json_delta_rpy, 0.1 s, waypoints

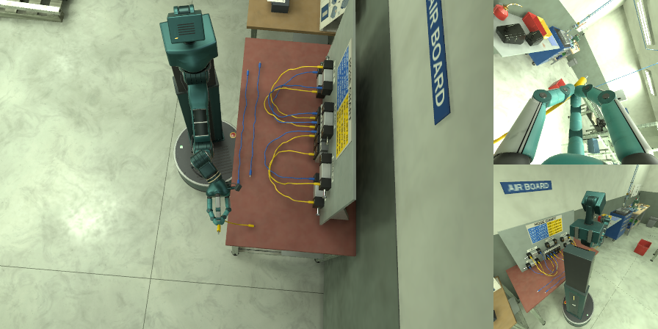R 716 -50 628, 97 -20 -13, -11 -86 49, 0, tips 0 -10 154, 5 3 152, -8 5 154. Base. Camera 973 -48 2122, -29 10 -95, 25 97 3

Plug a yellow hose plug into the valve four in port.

{"arm": {"position": {"x": 20.7, "y": 58.9, "z": 26.7}, "rotation": {"roll": -1.7, "pitch": -4.6, "yaw": 9.6}, "thumb": {"thumb_x": 0.0, "thumb_y": 8.8, "thumb_z": -4.6}, "index": {"index_x": -6.4, "index_y": -3.9, "index_z": -3.5}, "middle": {"middle_x": 11.4, "middle_y": -6.4, "middle_z": -6.2}}}
